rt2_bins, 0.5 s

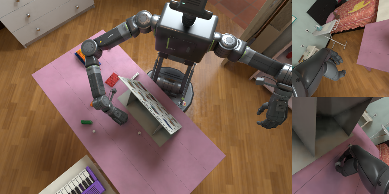R 504 -200 21, 0 0 -100, 13 99 0, 4, tips 15 32 124, 16 58 126, 7 43 73, -10 40 65, -21 39 59. L 391 429 408, 0 -1 -100, -97 -25 0, 26, tips 15 -26 124, 21 -67 126, 4 -67 125, -12 -68 122, -28 -70 109. Base. Camera 776 15 1223, -35 -10 -93, -33 94 3

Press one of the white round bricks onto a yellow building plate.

0 128 128 155 128 128 128 255 129 129 129 128 127 128 128 128 125 128 128 125 129 128 126 128 128 128 128 128 128 186 128 128 128 128 128 128 128 128 128 128 128 128 128 128 128 128 128 128
